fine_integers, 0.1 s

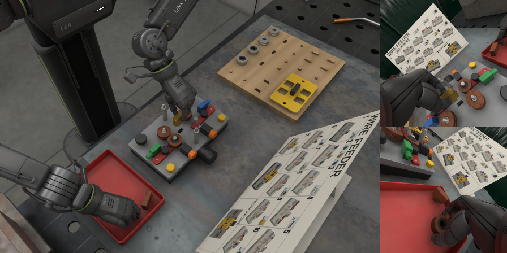R 601 -265 23, 0 1 -100, 78 63 0, 30, tips 12 10 105, 12 68 105, 5 37 62, -8 34 56, -18 33 50. L 530 -9 120, 0 0 -100, -100 -7 0, 3, tips 13 -29 104, 13 -50 105, 6 -38 52, -9 -35 47, -18 -35 43. Base. Camera 905 -339 778, -41 40 -82, 70 71 0
60076,-26484,2258,-13474,-28341,-105,2954,1211,1010,10463,1243,6790,10531,529,3658,6210,-810,3398,5556,-1806,3283,4963,52959,-921,11973,23008,-21365,26,294,1286,-2867,10411,1330,-5027,10528,575,-3816,5233,-862,-3510,4687,-1809,-3468,4290,0,0,0

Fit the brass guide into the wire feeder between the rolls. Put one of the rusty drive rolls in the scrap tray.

60067,-26478,2258,-13472,-28344,-100,3016,1221,976,10463,1245,6737,10532,530,3660,6221,-811,3401,5571,-1788,3285,4966,52924,-882,11007,22915,-21466,4,0,1440,-4072,10007,1524,-3799,10104,574,-3817,5223,-881,-3531,4661,-1775,-3466,4286,-14,16,2
